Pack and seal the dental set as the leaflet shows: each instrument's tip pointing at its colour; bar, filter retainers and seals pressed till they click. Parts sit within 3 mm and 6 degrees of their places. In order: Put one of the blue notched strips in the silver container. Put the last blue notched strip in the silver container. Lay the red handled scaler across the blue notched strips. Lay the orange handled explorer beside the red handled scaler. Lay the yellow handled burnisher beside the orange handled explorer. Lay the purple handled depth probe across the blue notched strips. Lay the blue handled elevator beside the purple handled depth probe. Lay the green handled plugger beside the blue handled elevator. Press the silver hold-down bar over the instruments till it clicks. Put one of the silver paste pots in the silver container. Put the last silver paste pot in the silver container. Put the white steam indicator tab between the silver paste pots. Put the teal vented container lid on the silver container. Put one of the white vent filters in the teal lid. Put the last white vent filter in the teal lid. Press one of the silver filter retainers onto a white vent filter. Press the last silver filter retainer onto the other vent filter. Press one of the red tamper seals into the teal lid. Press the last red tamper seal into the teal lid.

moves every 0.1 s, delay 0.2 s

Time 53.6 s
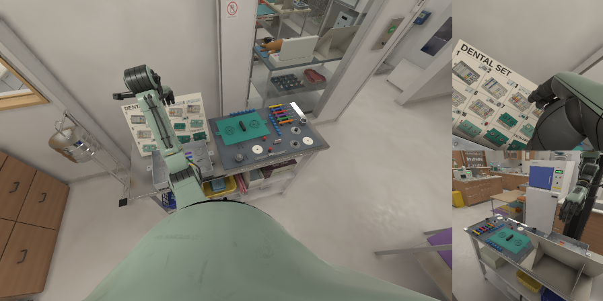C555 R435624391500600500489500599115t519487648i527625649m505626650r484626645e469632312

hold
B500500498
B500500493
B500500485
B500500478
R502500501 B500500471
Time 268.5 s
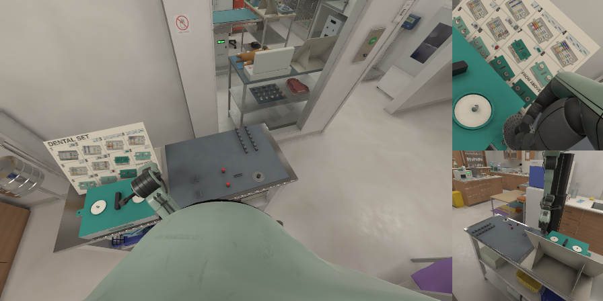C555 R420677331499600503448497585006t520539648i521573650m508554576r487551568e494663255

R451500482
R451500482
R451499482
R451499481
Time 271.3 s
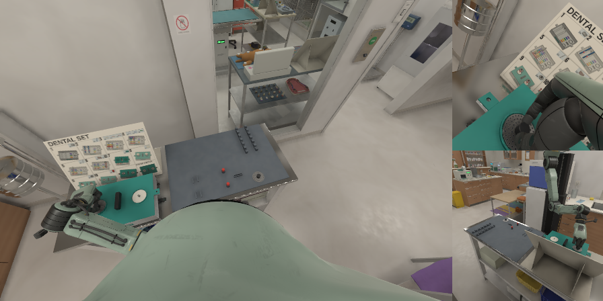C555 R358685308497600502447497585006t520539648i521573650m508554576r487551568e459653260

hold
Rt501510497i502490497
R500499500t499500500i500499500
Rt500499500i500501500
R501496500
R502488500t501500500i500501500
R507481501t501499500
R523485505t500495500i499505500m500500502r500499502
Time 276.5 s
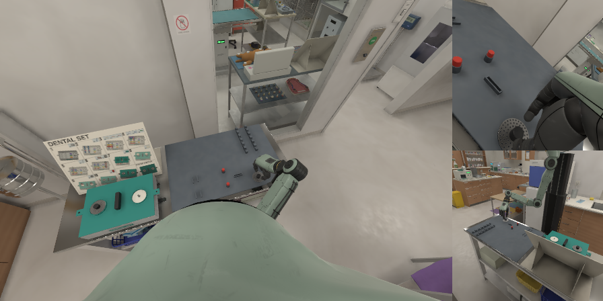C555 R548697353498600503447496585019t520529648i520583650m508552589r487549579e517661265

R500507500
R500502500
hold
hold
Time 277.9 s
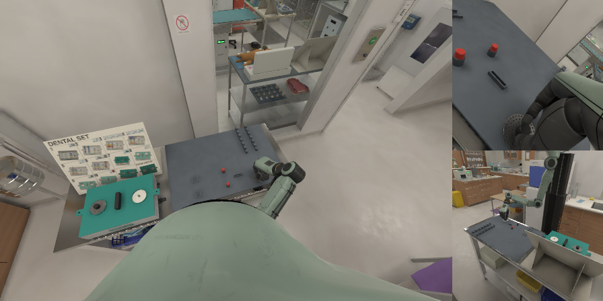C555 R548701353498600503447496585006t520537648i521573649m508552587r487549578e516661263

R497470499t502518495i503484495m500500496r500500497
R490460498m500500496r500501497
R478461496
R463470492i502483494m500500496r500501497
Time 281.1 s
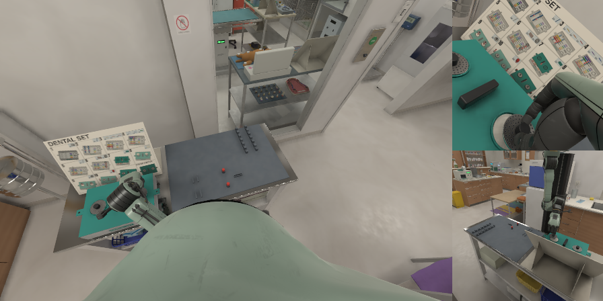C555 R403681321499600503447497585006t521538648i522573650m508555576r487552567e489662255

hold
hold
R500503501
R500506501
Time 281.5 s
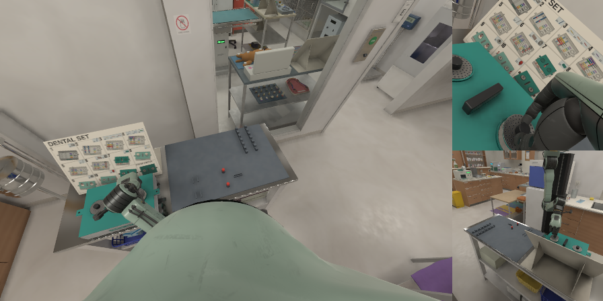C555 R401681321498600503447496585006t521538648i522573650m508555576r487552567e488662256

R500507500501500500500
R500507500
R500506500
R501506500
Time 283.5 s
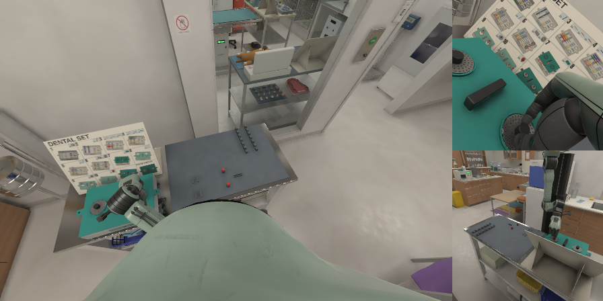C555 R401685321498600504447495585009t521536648i522574651m508555576r487552567e490662255

R522485508t500495500i499506500m500499503r500499502
R539493515t499496501m500498508r500498506
R549497519t499496501i498505500m500498509r500499508
R551498520m500499509r500499506
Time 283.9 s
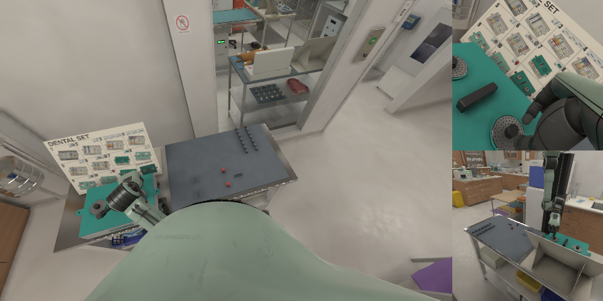C555 R405679323498600504447495585011t521535648i522576650m508554576r487551567e491662255

R550500521m500500503r500499506
R550501520i500501500m499500503r500498505
R550501520m499500503r500499504
R550500520
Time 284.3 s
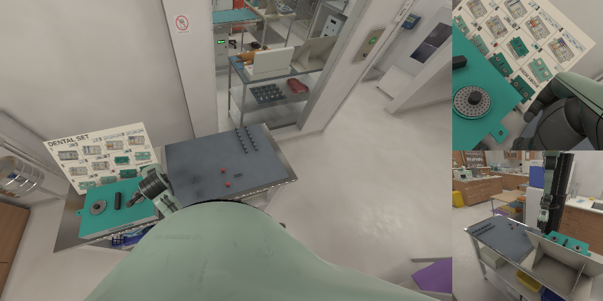C555 R427678332497600504447495585017t520531649i520581650m508552586r487549576e499663250

R551500520
R551500520
R550500520
R550500521
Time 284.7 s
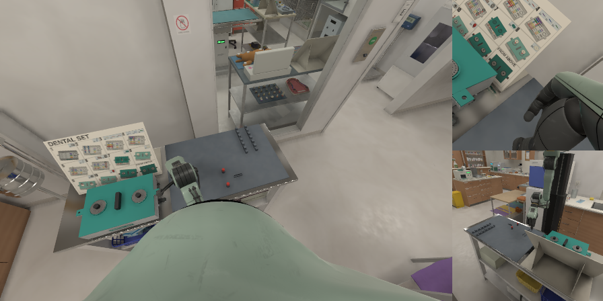C555 R450678341497600504447495584017t520531649i520582650m508552589r487548579e503663247

R550501521
R550501521
R550502520
R549504519500500500500
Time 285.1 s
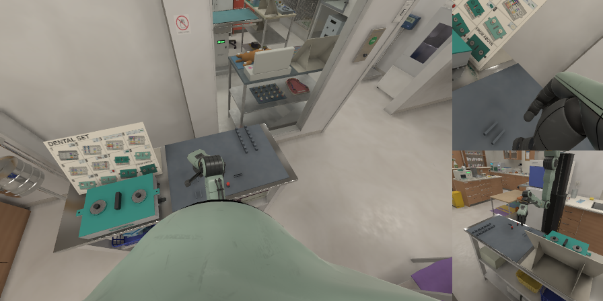C555 R472678350497600504447495584017t520531649i520582650m508552589r487548579e502663250

R545512518
R538521516
R523526509
R509525504
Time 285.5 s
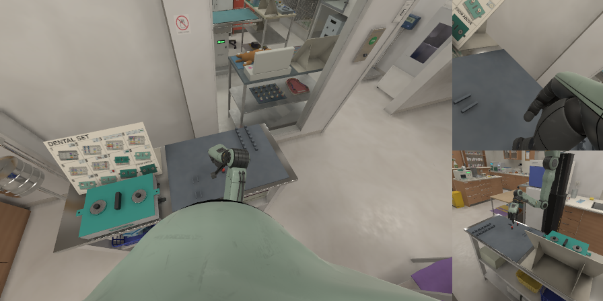C555 R494681358496600504446494584017t520531649i520582650m508552589r487548579e504663257

R501515501
R500505500
hold
R500500499
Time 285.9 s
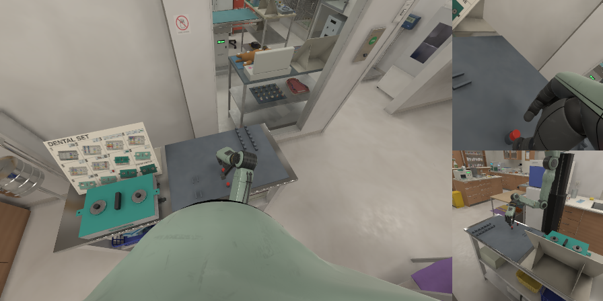C555 R500691361496600504447495584017t520531649i520582650m508552589r487548579e505663257

R499501499t500503500i500498500
R499507499
R500513498t500509498i501492498m500500499r500500499
R500514498t500501500i500497500m500501501r500500501
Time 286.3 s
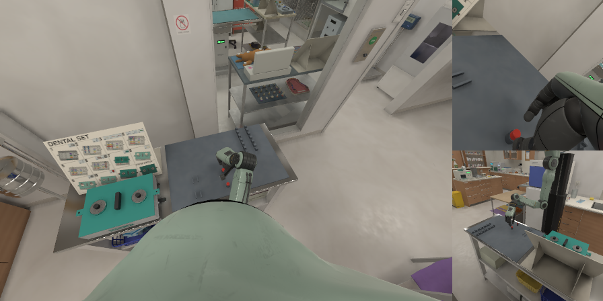C555 R500691361497600504447495584017t520531649i520582650m508552589r487548579e505663256

R500512499t500505499i500495499m500501500r500500499
R500506500501501499500t499497501i499503501m500500501r500500501
R500502500i499501500
R500500500500500500500
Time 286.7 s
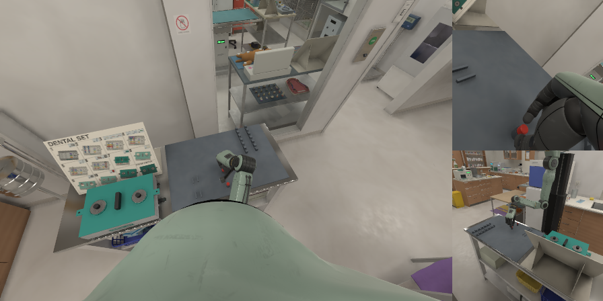C555 R500697360497600504447495584010t520536648i521577650m508553589r487548580e504663254

Rt500498500
Rt500502500
Rt500506500i500496501
Ri501493501
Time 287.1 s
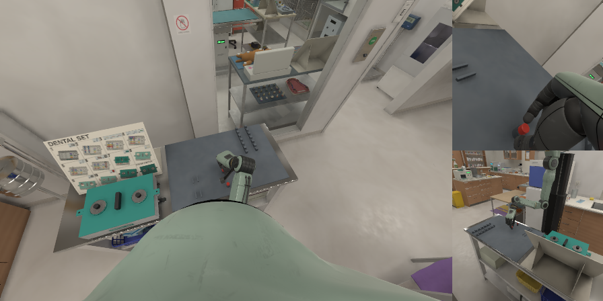C555 R500697360497600504447495585012t519534649i520578650m508552590r487548580e504663254

Rt500505500i501495500
Rt500505500i501494500
Rt500503499i500494498r500500499
Rt501509497i502488497m500500497r500500497
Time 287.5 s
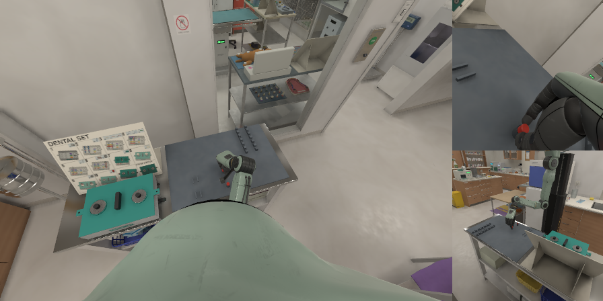C555 R500697360497600504447495585004t519540649i521573651m508552589r487548580e504663254

Rt502515494i503482493m500500496r500500496
R500498500t502516494
R500489500t502516495m500500496r500500496
R499478499t502516495m500500496
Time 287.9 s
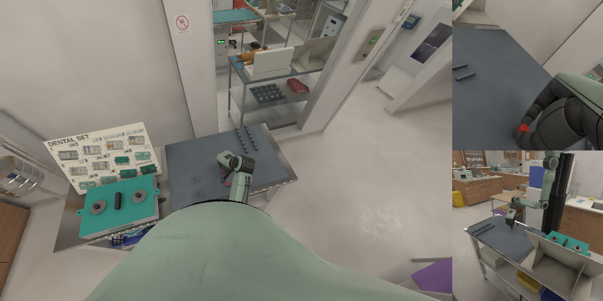C555 R500697360497600504447495585001t519541649i521571650m508552588r487548578e504663254

R496467498r500500497
R490460496m500500496r500501497
R477462492
R464470488m500500496r500501497
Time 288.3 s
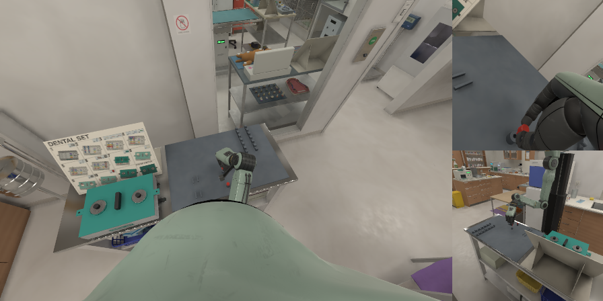C555 R500688360497600505447495585001t519541648i522570650m508552583r487549573e504663256

R456481485500501500500
R452491483m500501497r500501497
R451498482
R452500482500501501500
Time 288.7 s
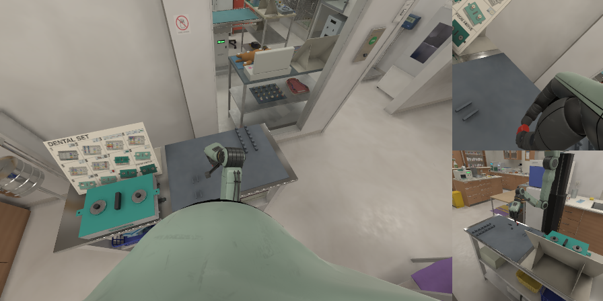C555 R485675355498600505448495585001t519541648i522570650m508553578r487550570e503663256

R451500482m500501499r500501499
R451500483500501501500
R451500482
R451500482500501501500
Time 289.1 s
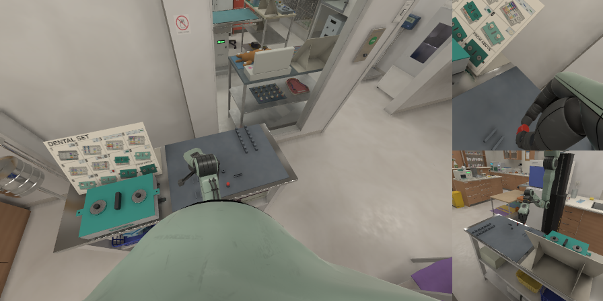C555 R463674347498600505449495586001t519541648i522570650m508554577r487551568e502663250

R451500483
R451500482500501501500
R451500482
R451500483499501501500
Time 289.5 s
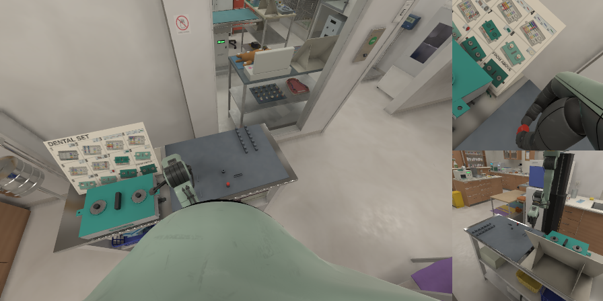C555 R442674339498600505451495587002t519541648i522570650m508554576r487551567e500663250

R451500483
R451500482500501501500
R452500482
R452499482500501501500
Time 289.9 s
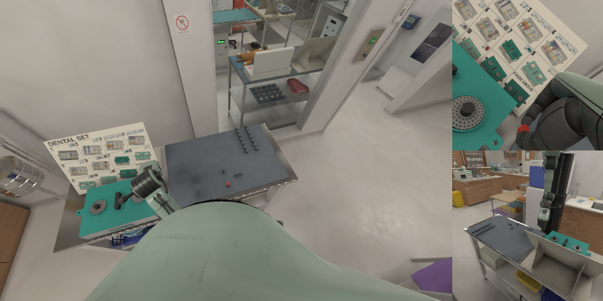C555 R420674331498600505453495588002t519541648i522570650m508554576r487551567e494663255

R451499483
R451500483499501500500
R451500482t503517495
R451500482500501501500
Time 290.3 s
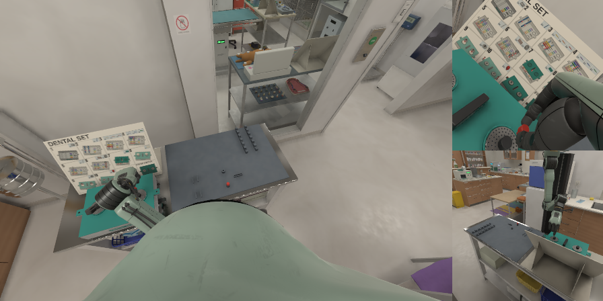C555 R398674323498600505454494589002t519541648i522570650m508554576r487551567e482661259

R451499482
R452499482500501501500
R452499483
R451500483
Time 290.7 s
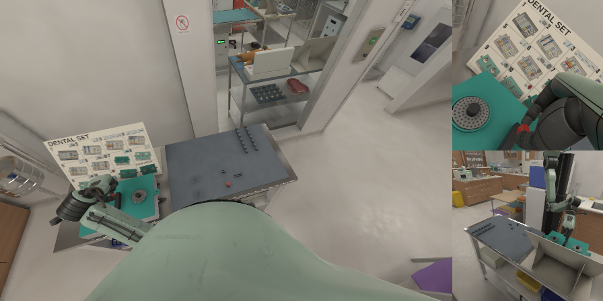C555 R376674315498600505456495590002t519541648i522570650m508554576r487551567e466656260

R451501482500501501500
R453502482
R458505484
R465509487
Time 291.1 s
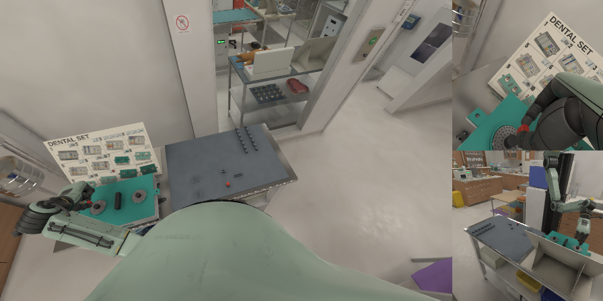C555 R354674307498600505458495590002t519541648i522570650m508554576r487551567e450648260

R480515493
R493518499
R500512501
hold
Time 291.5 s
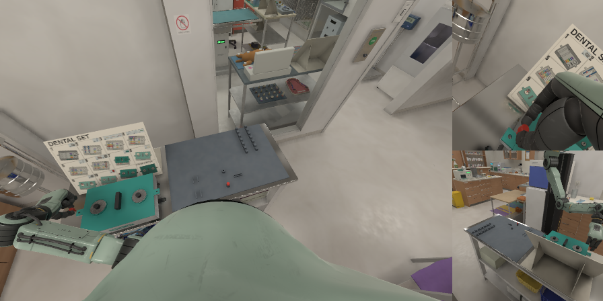C555 R339679302499600505458495591002t519541648i522570650m508554576r487551567e439640258

hold
hold
R500502500499500499500
R500504501
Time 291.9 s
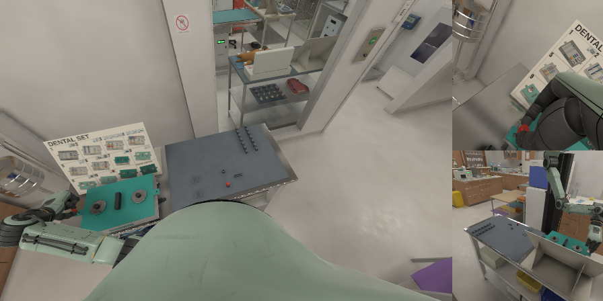C555 R338682302498600505458495590002t519541648i522570650m508554576r487551567e440641258

R500505501
R500506500
R500507500
R500508500
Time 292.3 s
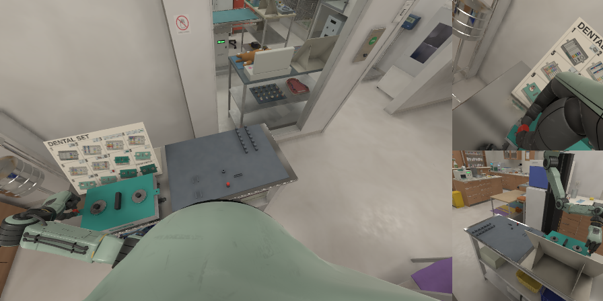C555 R338683302499600504458496591002t519541648i522570650m508554576r487551567e440641258

R501508500
R501507500
R500504500
hold
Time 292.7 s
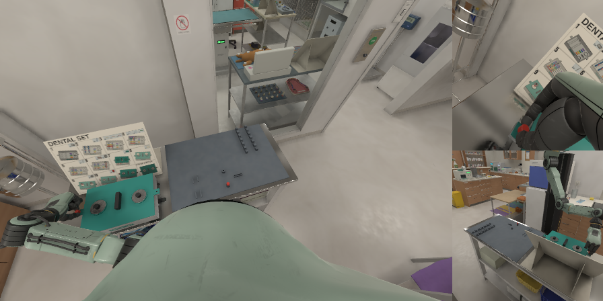C555 R338687302499600504458496591002t519541648i522570650m508554576r487551567e440641258

R501499500
R501496500
hold
R501496501500500500500
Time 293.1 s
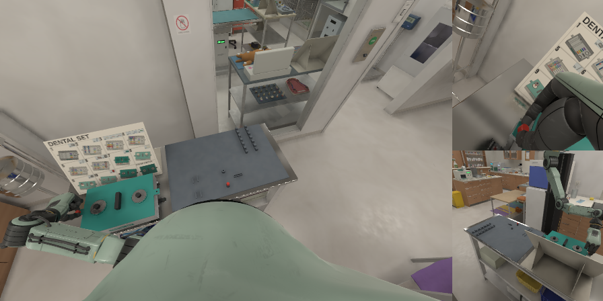C555 R338687302499600504458496591001t520542648i522571650m508554576r487551567e440641258

hold
hold
R501498500t502508498i501492498
Rt500501500i500500501
Rt500499500i500501500
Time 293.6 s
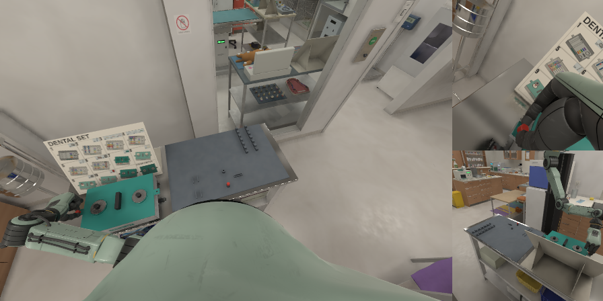C555 R339687302499600503458497590001t520542648i522571650m508554576r487551567e440641258

R500495500
R500486500t500499500i500500499
R503479501i500501499
R519482508t500495500i499505500m500499503r500499503
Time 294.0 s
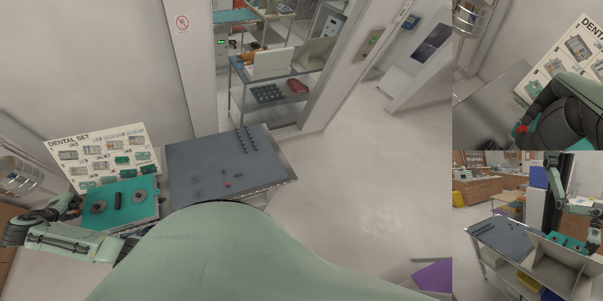C555 R338686302499600504458496591004t520540649i522572650m508554576r487551567e440641258

R537488515t500494500i499506500m500499504r500497507
R548495518500499500500m500499509r500497508
R551499520m500499505r500498508
R552501520500499499500m500500503r500500505
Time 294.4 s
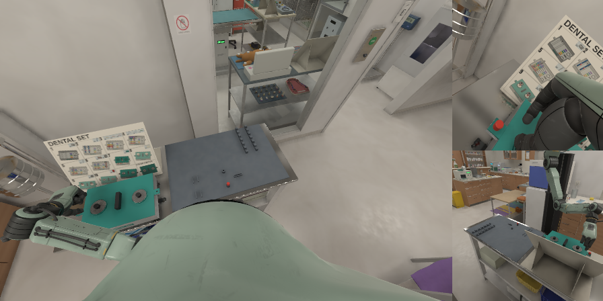C555 R349678306498600504457496590010t520536649i521577650m508553579r487549572e446645260

R551501520m500500503r500500504
R551502520500499499500
R551502520r500500501
R551501520500499499500m500500503
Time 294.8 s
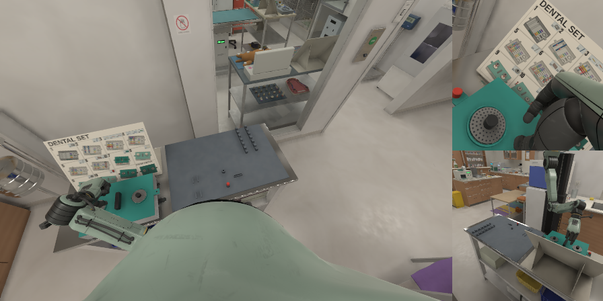C555 R372678315498600504456495590012t520534649i521579650m508553585r487548579e463654261

R551500520
R551500520500499499500
R550501520m500500502
R550501520500499500500
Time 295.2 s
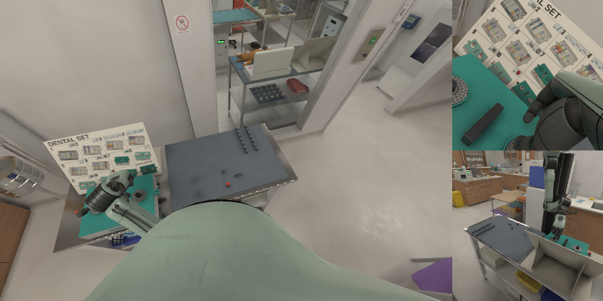C555 R391678323498600504455495589012t520534649i521579650m508552588r487548580e479660259

R551500520500499500500
R551500519500499499500
R550500519500499499500
R550501520501499499500
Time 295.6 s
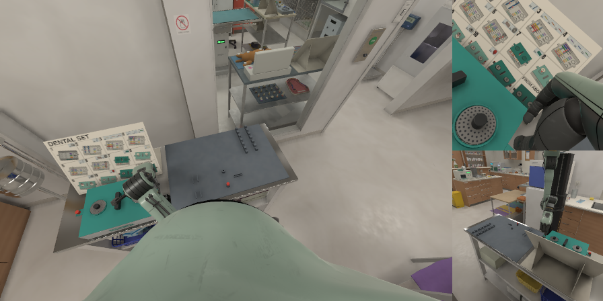C555 R417678333498600504453496588012t520534649i521579650m508552590r487548579e492662256

R550501520501499500500
R551500518500499500500
R551500515500499499500
R552500511
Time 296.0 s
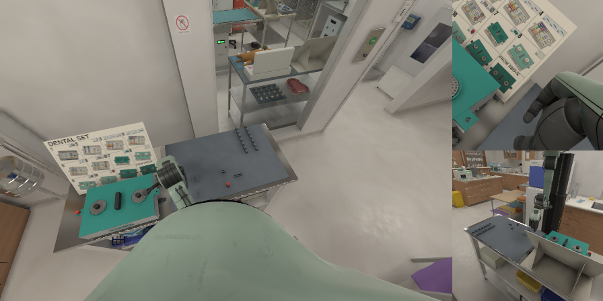C555 R437678341497600504451495587012t520534649i521579650m508552590r487548579e500663251

R553500507500499499500
R552500501
R551500497
R550501495500500499500
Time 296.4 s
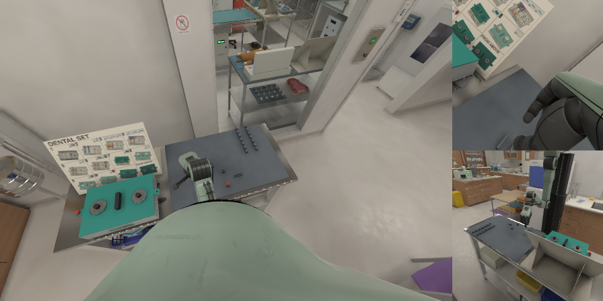C555 R463678346497600504449495586012t520534649i521579650m508552590r487548579e502663247

R549500494500499499500
R548501493500499499500
R548502492
R546508493
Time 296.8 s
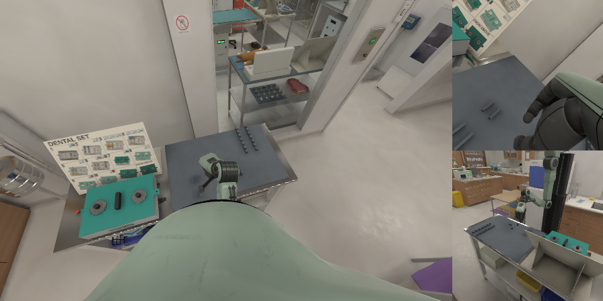C555 R485678344497600505448494585012t520534649i521579650m508552590r487548579e502663242

R541518494499499499500
R530526496
R514528498
R504522499
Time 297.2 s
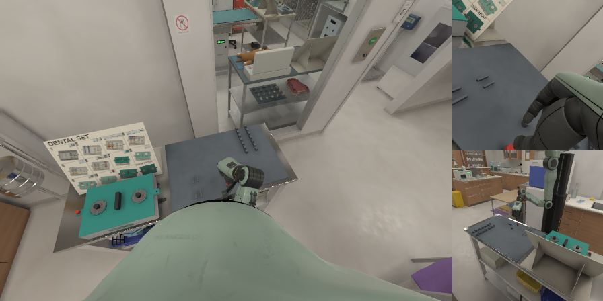C555 R504683341496600505447494585012t520534649i521579650m508552590r487548579e501663241

R500510500
R500502500
hold
hold
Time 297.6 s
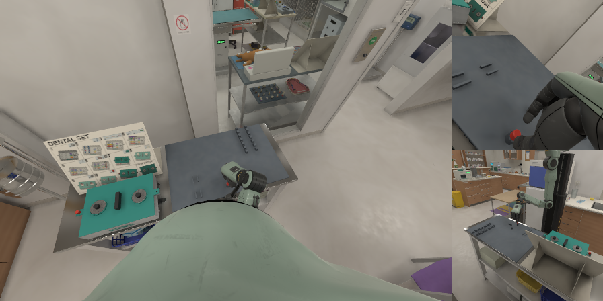C555 R507691340497600504447495585012t520534649i521579650m508552590r487548580e500663239

R499507500
R499514499
R500515499
R500511499
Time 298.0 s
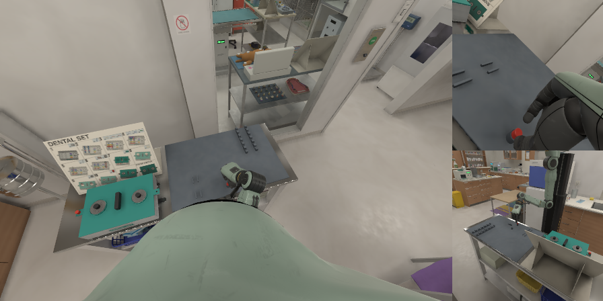C555 R507693340497600504447495585012t520534649i521579650m508552590r487548579e499663239

R500506499
hold
R500500500
hold
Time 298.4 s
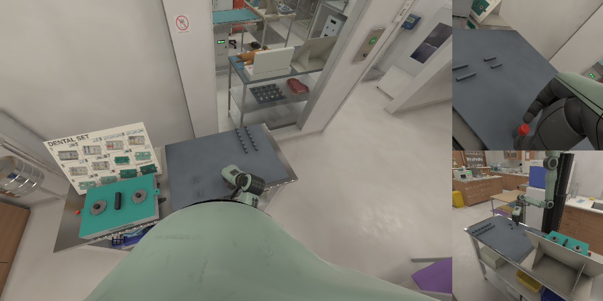C555 R507697340497600504447495585012t520534649i521579650m508552590r487548579e499663237

Rt500501500i500499500
Rt500505500i500496500
Ri501492500
Ri500496500
Rt499504500i500495500
Rt500504500i499500500
Rt500504500
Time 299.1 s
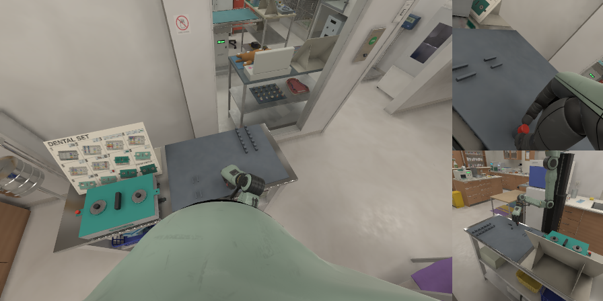C555 R507697340497600504447495585005t520539649i521573650m508552590r487548579e499663237

Rt501503499i501495499m500500499
Rt501508497i502488496m500500496r500501497
Rt501514495i503481494r500500496
R500498500t501516495m500500496
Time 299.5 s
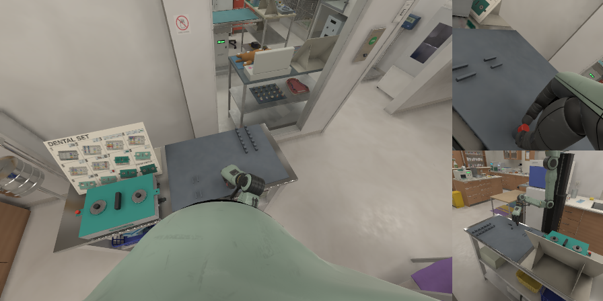C555 R507697340497600504447495585002t520541649i521573650m508552590r487548579e499663237

R500489500t502517494i503483494m500500496r500500497
R499477500m500500496r500500497
R493466499m500500496r500500497
R484460498t502516495m500500496r500501497
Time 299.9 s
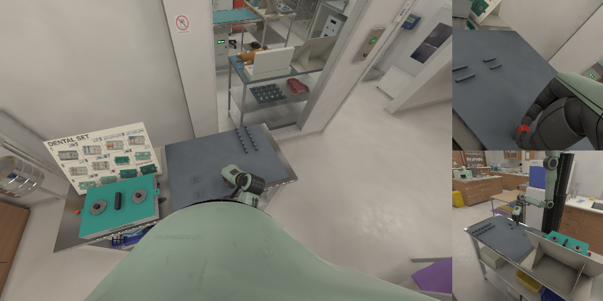C555 R507695340497600504447495585001t519541648i521570650m508553585r487548575e499663237

R470467496500501500500m500500496r500501497
R458477494500502500500
R454488492500502500500t503516495m500500497r500501497
R455495493500502501500
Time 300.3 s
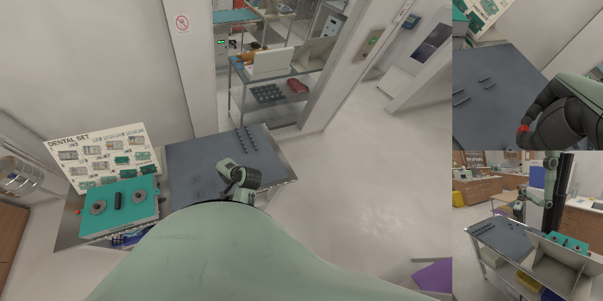C555 R499680339498600505448495585001t519541648i522570650m508553580r487549571e500663239

R457499494m500501498r500501498
R458500494500502501500m500501498r500501498
R459500494
R459500494500502501500
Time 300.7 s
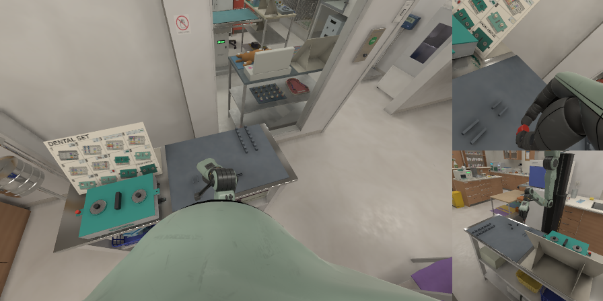C555 R479676336498600505450495587001t519541648i522570650m508553577r487550569e503663235

R459501494500502501500
R458501494500502501500
R457500494
R455499493500501501500
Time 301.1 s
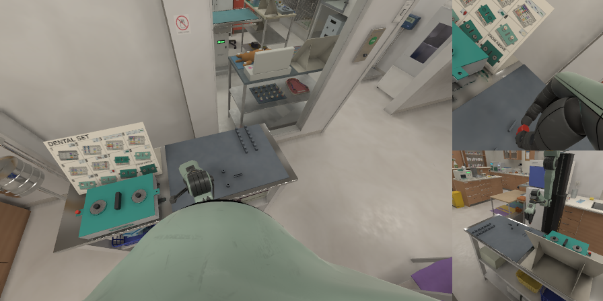C555 R461676333499600504453496588001t519541648i522570650m508554575r487551567e507663236

R452500493500502501500
R449501492500502501500
R450502492500501501500
R455504493500501501500
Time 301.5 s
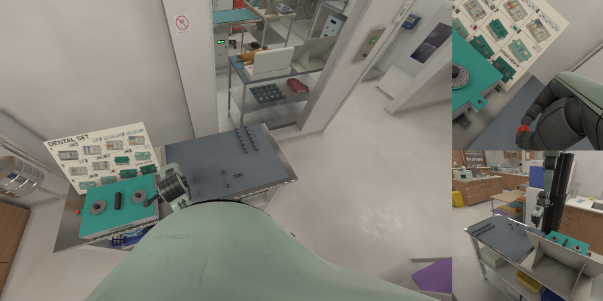C555 R440676330499600505456495590001t519541648i522570650m508554575r487551567e505663244

R469510496
R484515498
R495511499
hold
